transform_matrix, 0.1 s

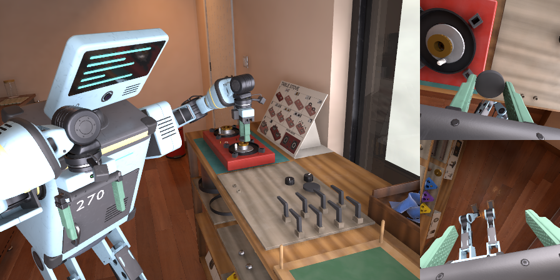R 352 -175 1110, 0 0 -100, 0 -100 0, 110. L 273 548 1050, 0 0 -100, 77 -64 0, 44. Base. Camera 929 -491 1479, -59 74 -33, 79 60 -8
right matrix: 1.000 0.000 0.001 0.352 0.000 -1.000 0.000 -0.175 0.001 0.000 -1.000 1.110; gripper: 0.110
left matrix: 0.642 0.766 0.004 0.273 0.766 -0.642 -0.003 0.548 0.001 0.005 -1.000 1.050; gripper: 0.044
base: 0.000 0.000 0.000

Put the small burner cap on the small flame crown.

left matrix: 0.633 0.774 0.001 0.248 0.774 -0.633 0.004 0.583 0.004 -0.002 -1.000 1.050; gripper: 0.034
